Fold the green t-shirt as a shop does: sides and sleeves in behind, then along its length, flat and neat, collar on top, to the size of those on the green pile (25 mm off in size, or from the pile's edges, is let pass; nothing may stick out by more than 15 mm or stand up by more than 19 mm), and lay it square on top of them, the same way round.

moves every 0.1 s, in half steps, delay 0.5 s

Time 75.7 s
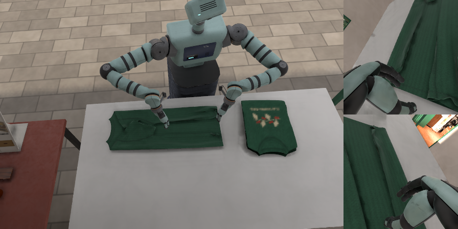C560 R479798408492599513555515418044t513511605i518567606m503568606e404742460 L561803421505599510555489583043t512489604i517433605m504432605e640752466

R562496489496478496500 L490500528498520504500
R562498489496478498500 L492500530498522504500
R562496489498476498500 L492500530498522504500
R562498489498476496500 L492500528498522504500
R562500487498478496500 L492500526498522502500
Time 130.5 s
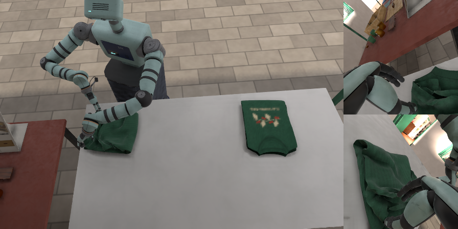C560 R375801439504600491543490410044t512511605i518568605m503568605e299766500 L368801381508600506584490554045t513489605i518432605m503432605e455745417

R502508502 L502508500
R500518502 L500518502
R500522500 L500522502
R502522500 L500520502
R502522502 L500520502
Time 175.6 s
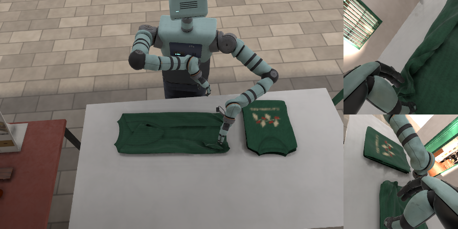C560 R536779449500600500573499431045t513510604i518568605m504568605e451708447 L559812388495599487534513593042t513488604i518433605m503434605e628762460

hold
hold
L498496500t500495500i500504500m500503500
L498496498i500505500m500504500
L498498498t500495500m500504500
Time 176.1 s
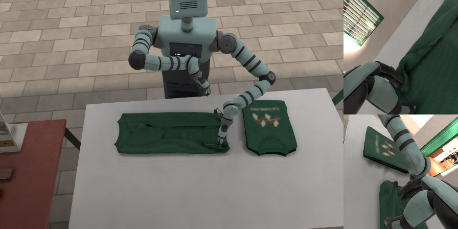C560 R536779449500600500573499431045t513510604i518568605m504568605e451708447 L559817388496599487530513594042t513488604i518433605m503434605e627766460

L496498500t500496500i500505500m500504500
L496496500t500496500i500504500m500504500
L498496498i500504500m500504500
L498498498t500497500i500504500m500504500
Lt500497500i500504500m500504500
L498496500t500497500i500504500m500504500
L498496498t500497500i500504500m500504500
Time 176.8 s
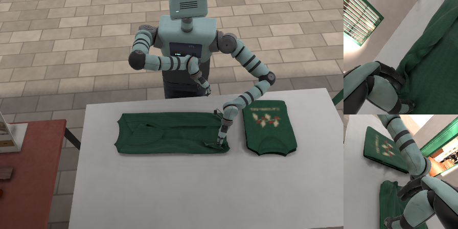C560 R536779449500600500573499431045t513510604i518568605m504568605e451708447 L558817387496599487530513594032t513483604i518439605m503438605e626766459

L498498498t500497500i500505500m500504500
L496498498t500497500m500504500
Lt500496500i500505500m500504500
L498496500i500505500m500504500
L498496498t499496500i500505500m500504500
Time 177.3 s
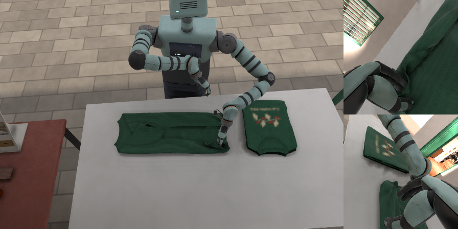C560 R536779449500600500573499431045t513510604i518568605m504568605e451708447 L558817386496599487530513594022t513479604i518445605m503444605e626767459

Lt499496500i500505500m500505500
L496496500i500505500m500505500
L496496498t500496500i500505499m500505500
Lt500496500i500506499m500505500
L498498498t500496500i500505499m500505500
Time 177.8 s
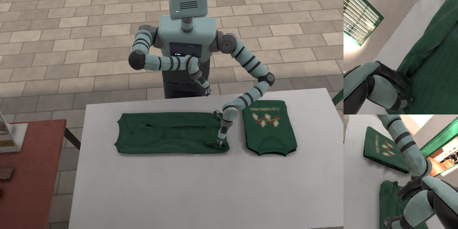C560 R536779449500600500573499431045t513510604i518568605m504568605e451708447 L558817385496599487530513594012t513475604i518451605m503450605e625767458

Lt500495500m500505500
Lt500493500m500505500
Lt500496499m500502499
Lt501490497i499506497m501504498
Lt502485495i498509496m501506497
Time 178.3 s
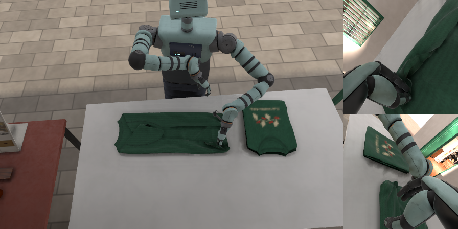C560 R536779449500600500573499431045t513510604i518568605m504568605e451708447 L557817384496599487530513594001t512471605i518457605m503456605e624767457

Lt502484495i498509496
hold
hold
hold
hold
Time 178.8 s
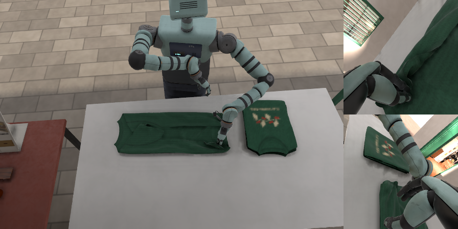C560 R536779449500600500573499431045t513510604i518568605m504568605e451708447 L557817384496599487530513594000t512470605i518460605m503460606e624767457

hold
L500490502t502485494i500509496m500506497
L504480502t503478491i499513494m501508496
L512470498498504500500t504476490i499514493
L518462492498508500500t504477490m502508496
L520456488498510500500
L520454486500512502500
L518454484500514500500
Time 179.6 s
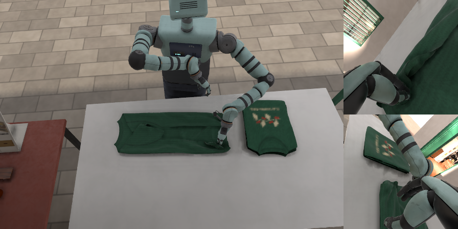C560 R536779449500600500573499431045t513510604i518568605m504568605e451708447 L558816384496599487530513594000t511467605i517462604m503461606e624767457

L514452482500514500500m501510494
L510454486500514500500
L508458488500512500500
L502474494
L500488498500502500500
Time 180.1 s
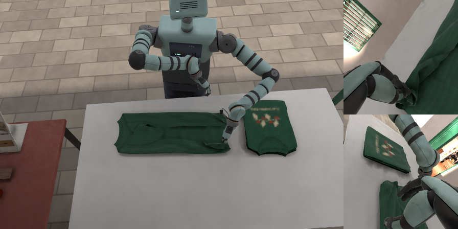C560 R536779449500600500573499431045t513510604i518568605m504568605e451708447 L563806381494599487538514591000t510462603i518464603m503460607e628759458

hold
hold
Lt503502501i500495502m499499498
hold
Lt503501500i500497501
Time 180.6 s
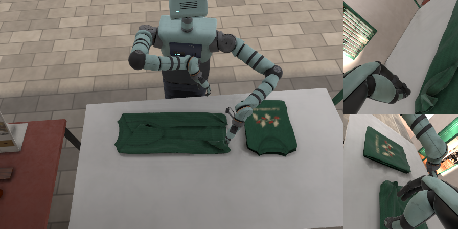C560 R536779449500600500573499431045t513510604i518568605m504568605e451708447 L565797377493599488547514587000t510462603i517465603m505460607e629751456

Lt504491497i499505498m500505497
Lt504485493i499510495m500508495
Lt505482492i498512494m500509495 B500500501
Lt505486493i499509495m501508495 B500501508
Lt506484492i500510495m502508495 B501502521
Lt505486493i498508496 B502503535
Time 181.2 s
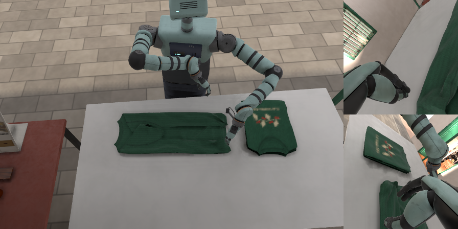C560 R536779449500600500573499431045t513510604i518568605m504568605e451708447 L565797377493599488547514587000t510462603i518460605m504457606e629751456

Lt504485493i498508496 B502504548
L500498502 B502505559
Lt503491496i498505497m499507496 B503505566
Lt504485492i499509495m499509495 B503506570
Lt505485493 B503506571
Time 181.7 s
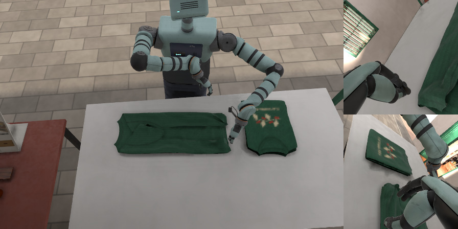C560 R540778449501600500576499435045t513510604i518568605m504568605e454708445 L572797379494599487543514589000t511459602i518463603m504457606e632751460

B503505568
B502505562
R496496502500500500500 B502505552
B502503540
B501502527
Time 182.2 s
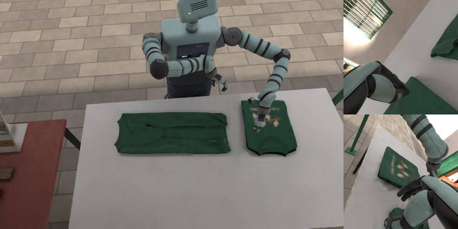C560 R561779456501600500589499455045t513510604i518568605m504568605e477708432 L609797395497599486521514597000t509459602i516463603m503456606e647751486

B500501512
hold
R496498500
hold
hold
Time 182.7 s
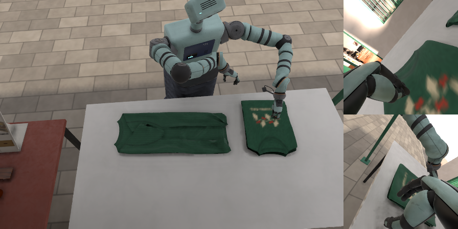C560 R577778465500600500596500473045t513510604i518568605m504568605e501708425 L636797415500599486501514599000t509458602i516463603m502456606e656751514

hold
hold
hold
R488498484500504500500t500498500i500502500m500502500 Lt506486493
R479498464500508500500t500497500i500503500m500503500 Lt505495497i500502499m502502498
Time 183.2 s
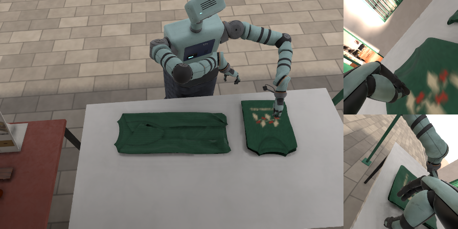C560 R578779466500600500597500474045t513510604i518568605m504568605e504708424 L637797416500599486500514599000t509458602i516463603m502456606e656751517

R475498454500510500500 Lt504516502i501482503m500487500
R473496448500510502500 Lt503532503i501470503m500478501
R471496442500512502500 Lt503532503i501468502m500479500
R469498438500514502500 L496496502t502525501i501477500m501485499
R469504432500514502500 L484496504500504500500m501490499
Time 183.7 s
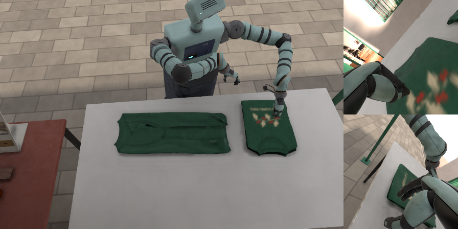C560 R577779463500600500596500472046t513510604i518569605m504569605e502708424 L637797416500599486500514599000t509458602i516463603m502456606e656751517

R471508428500516502500 L470494506500508500500t501505500
R471510424502518502500 L460494509502512500500
R475512422500518502500 L454494509502514498500
R479516420500516502500 L450494509502514498500
R483516418500516500500 L446496511502514500500
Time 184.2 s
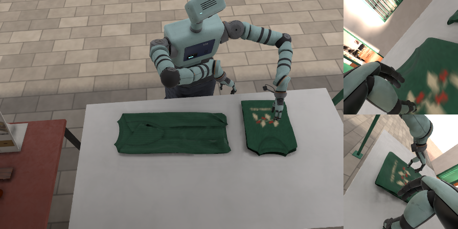C560 R569779447499600501592501462050t513508604i518571605m504571605e490708419 L637797416500599486501514599044t512490605i517431606m503434605e656751517

R487518416500518500500 L442496511502516500500
R491520418500518502500 L440496511502518500500
R495520418500518502500 L438496511502520500500
R499520420500518502500 L434498513502520500500
R505520422498516500500 L432500513502518500500
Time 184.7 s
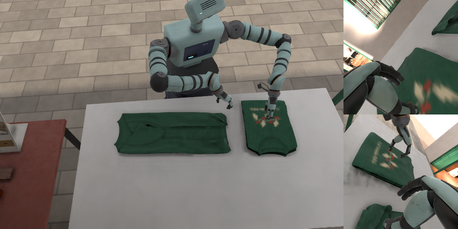C560 R563783425498600503585503448050t513508604i518571605m504571605e477712416 L625796418499599487512513598051t513493605i518429605m503429605e656751516

R509520426498516500500e524518498 L434502513502518500500
R509520430500516500500e528520498 L432504513502520500500
R511520434500514500500 L432506513502520500500
R511520438498512500500 L432508513502520500500
R511520444498512500500 L434506513502520500500
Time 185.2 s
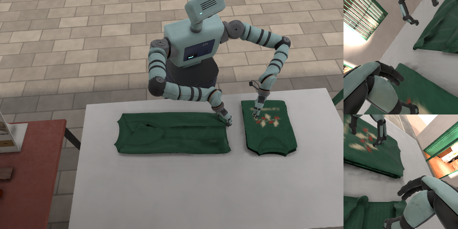C560 R561789402496600504575506434051t513508604i518571605m504571605e475718414 L609797422498599489529511595051t513493605i518429605m503429605e655753512

R511520454498510500500 L436508513502518500500
R509518462498508500500 L438510511502518500500
R506516478 L442510511502518500500
R502516496 L446510511500516500500
R500514502 L448508511500514500500
